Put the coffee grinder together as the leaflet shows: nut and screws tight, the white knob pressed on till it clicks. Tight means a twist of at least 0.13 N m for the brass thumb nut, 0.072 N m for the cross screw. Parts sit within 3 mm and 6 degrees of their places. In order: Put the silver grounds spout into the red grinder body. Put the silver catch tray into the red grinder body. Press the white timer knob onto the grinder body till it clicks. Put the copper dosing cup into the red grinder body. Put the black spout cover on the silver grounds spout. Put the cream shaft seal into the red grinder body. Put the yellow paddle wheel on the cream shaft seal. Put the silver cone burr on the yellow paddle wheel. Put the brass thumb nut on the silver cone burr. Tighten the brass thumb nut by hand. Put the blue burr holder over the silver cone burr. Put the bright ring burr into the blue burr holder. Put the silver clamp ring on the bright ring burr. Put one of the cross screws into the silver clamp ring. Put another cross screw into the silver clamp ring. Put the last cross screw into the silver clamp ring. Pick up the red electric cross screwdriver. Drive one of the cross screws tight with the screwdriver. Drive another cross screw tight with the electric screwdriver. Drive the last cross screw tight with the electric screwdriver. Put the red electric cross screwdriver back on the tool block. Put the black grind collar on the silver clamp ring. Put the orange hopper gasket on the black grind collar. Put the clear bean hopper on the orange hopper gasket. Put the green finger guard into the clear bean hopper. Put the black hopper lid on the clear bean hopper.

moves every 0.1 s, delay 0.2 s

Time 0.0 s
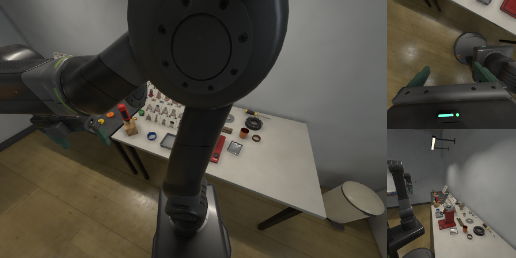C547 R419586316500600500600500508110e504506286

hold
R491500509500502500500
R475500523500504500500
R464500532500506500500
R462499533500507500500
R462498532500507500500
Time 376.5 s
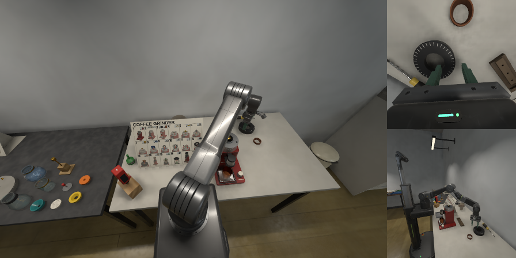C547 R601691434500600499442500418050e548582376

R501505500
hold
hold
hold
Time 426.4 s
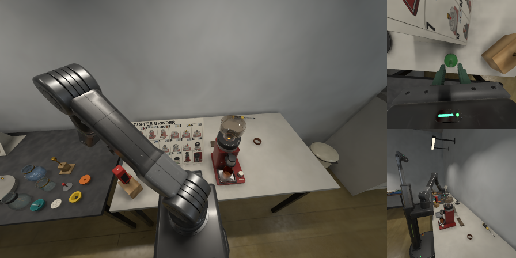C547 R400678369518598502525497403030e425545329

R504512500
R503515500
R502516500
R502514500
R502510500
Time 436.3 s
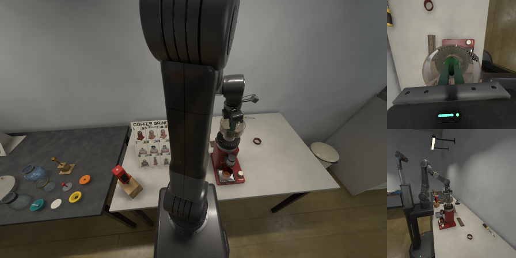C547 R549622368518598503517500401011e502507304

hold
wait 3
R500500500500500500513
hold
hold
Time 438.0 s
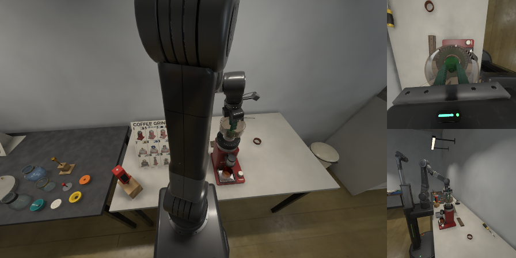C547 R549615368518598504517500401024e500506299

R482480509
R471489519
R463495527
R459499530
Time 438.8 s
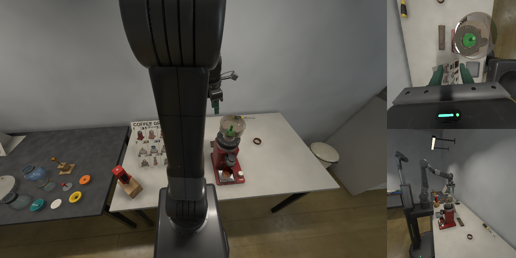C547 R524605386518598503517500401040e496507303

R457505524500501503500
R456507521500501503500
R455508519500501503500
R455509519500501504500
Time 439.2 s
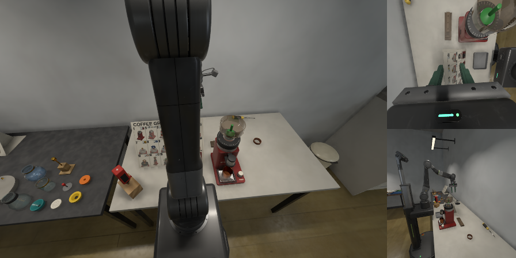C547 R505607396516599502516500401040e492508312

R455509519500502504500
R455509519500502503500
R454509518500501503500
R454508517500501504500
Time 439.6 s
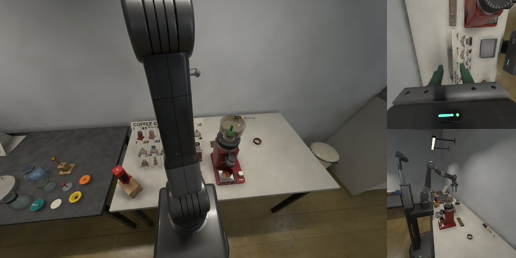C547 R485611405512599502513500401040e486512322

R455508517500501504500
R455508517500502504500
R454508517500502503500
R454507518500501503500
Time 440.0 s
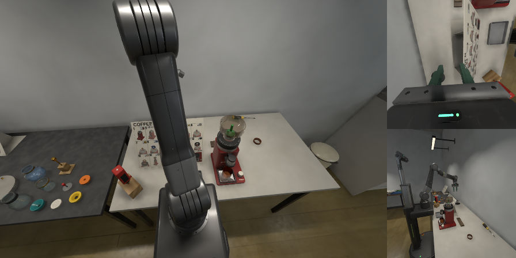C547 R467614412508600501512500401040e480515329

R455508518500501504500
R457509517500501504500
R458511516500501503500
R462520514500501502500
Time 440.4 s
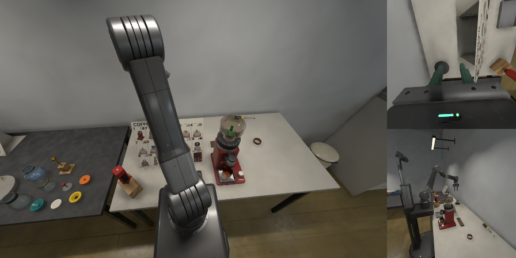C547 R447618421503600500509500400040e470522338

R468529513
R472535513
R474537514501500501500
R474538514
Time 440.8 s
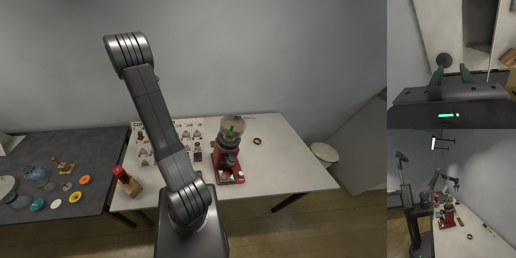C547 R429631428501600500508499400040e458534349

R473538514
R472539513
R473540512
R477541512
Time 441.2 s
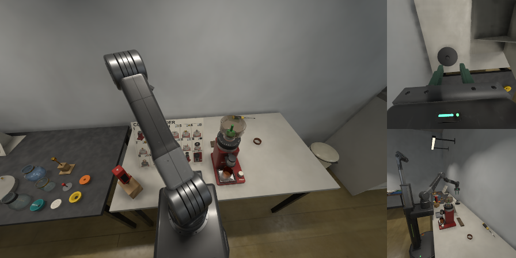C547 R416648435501600500508500400040e448548358

R482542510
R489545505
R496547501
R499543500
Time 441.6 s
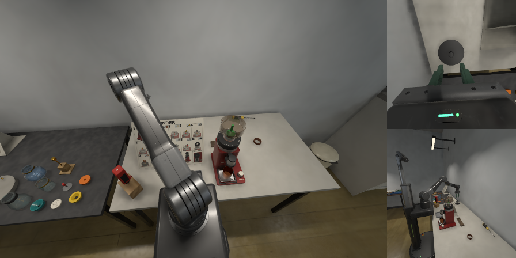C547 R408668439501600500508500400040e441564365

R500538499
R501531499
R501524499
R501517499
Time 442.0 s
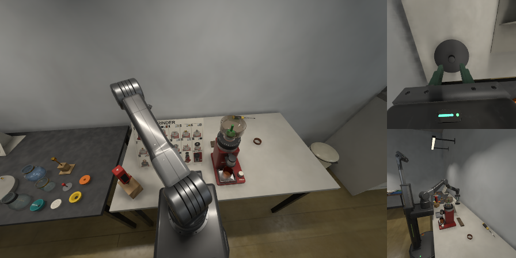C547 R407686439501600500508500400040e438575369

R501512498
R501505499
hold
hold
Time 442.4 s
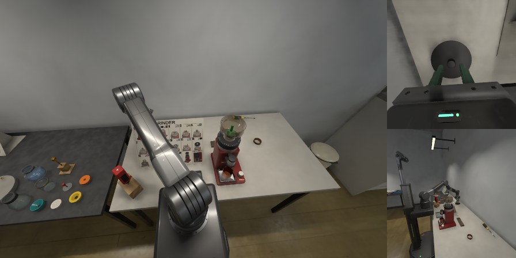C547 R407692439501600500508500400040e437579370

R501499499
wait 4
R502498499
hold
hold
hold
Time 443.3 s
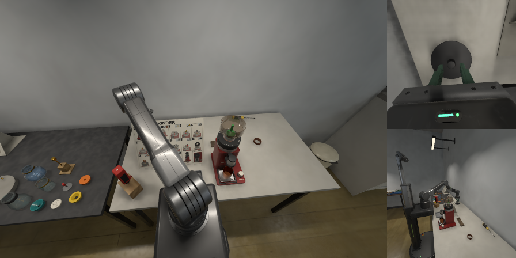C547 R408692439501600500508500400040e437578370

R501504499500500500494
R501509499
R501511499
R501510499500500500504
R501509499
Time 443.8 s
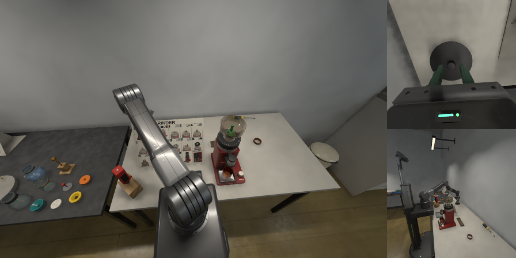C547 R408695439501600500508500400034e437581370

R501507499
R501504500
R501502500
hold
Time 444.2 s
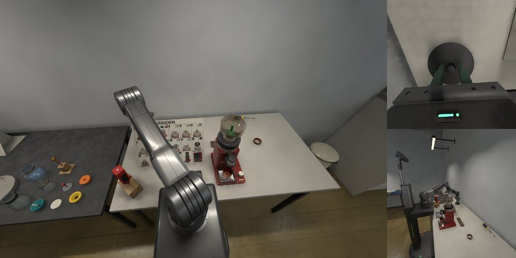C547 R408699439501600500508500400034e436583371

hold
hold
R500498500500500501493
R500498500500500501485
hold
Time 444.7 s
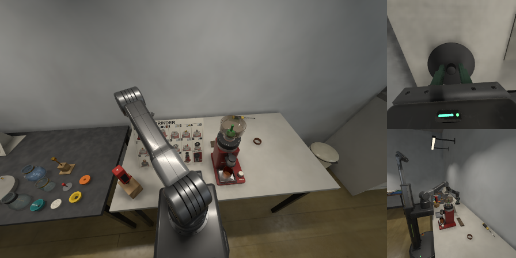C547 R408699439500600500508500400034e436584371

hold
R500499499
hold
hold
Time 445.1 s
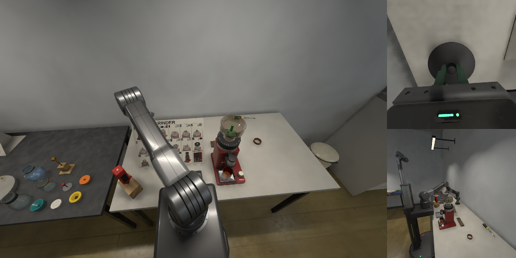C547 R407699439500600500508500400023e436584371

R501499499500500500495
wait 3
R501495500
R501490500
R501485500
R502479499
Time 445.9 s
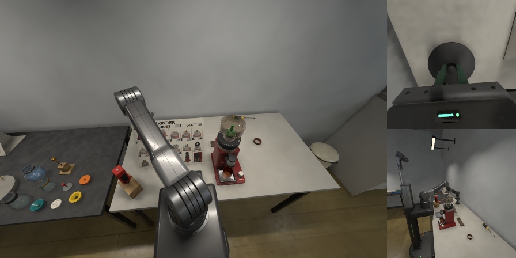C547 R407697439500600500508500400023e436582371

R501467500
R501456500
R501451499
R502452499
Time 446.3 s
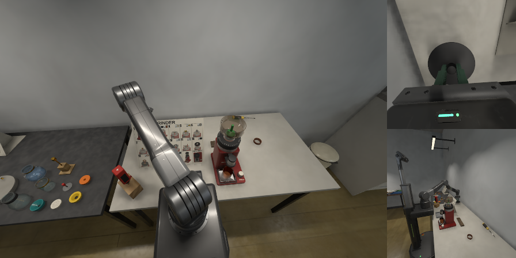C547 R407684439500600500508500400023e438573368

R501452499
R501452499
R501451499
R502452499
